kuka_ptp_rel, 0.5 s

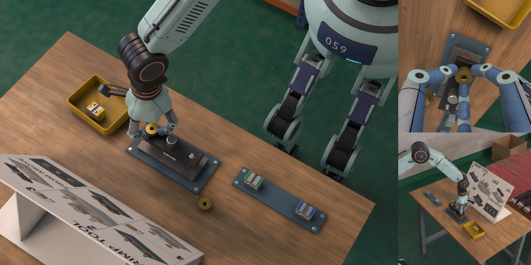R joints 25 46 84 5 43 160, 505 -250 80, 0 0 -100, -99 16 0, 25, tips 0 -21 146, 16 10 147, -19 10 146. Torso joints 280. Base. Camera 996 180 1191, -42 -26 -87, -54 84 1

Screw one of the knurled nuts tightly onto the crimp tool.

GRIP(38.7)
SET_thumb({thumb_x 0.0, thumb_y -6.7, thumb_z 0.2})
SET_index({index_x 7.3, index_y 4.6, index_z 0.2})
SET_middle({middle_x -4.5, middle_y 4.0, middle_z 0.1})
